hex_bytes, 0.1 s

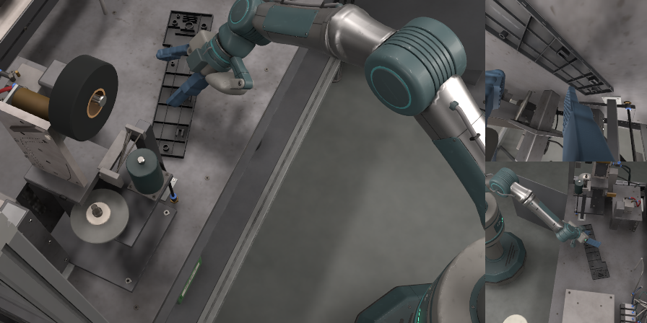R -172 1102 698, -67 71 -22, 36 4 -93, 90. Camera 1968, -3 89 45, 100 3 0

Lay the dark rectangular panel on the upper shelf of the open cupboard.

7F47F18667F58087D8000
